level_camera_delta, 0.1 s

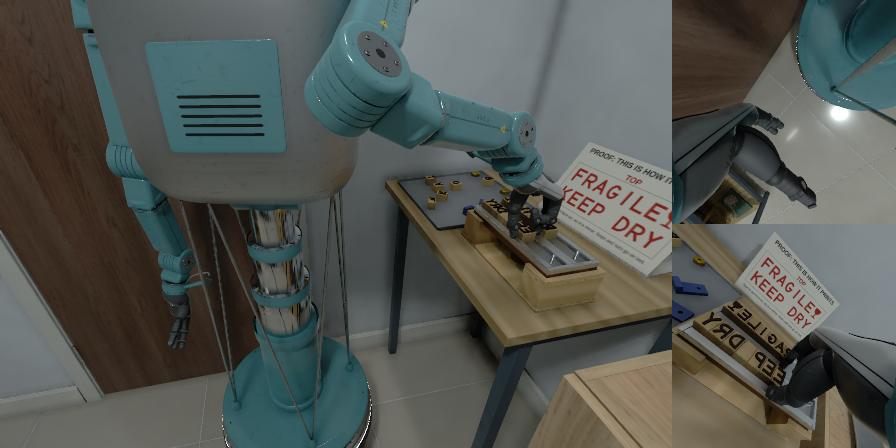R 354 368 562, 0 100 0, 98 0 18, 19, tips 15 23 125, 16 70 126, 7 43 73. L -435 726 611, -4 57 -82, 25 -79 -56, 96, tips 15 12 123, 21 -106 124, 4 -106 125. Base. Camera 1268, -1 52 85, 100 3 0

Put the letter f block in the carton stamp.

R500497500500500500499t500500500m500500501 Lt500500500
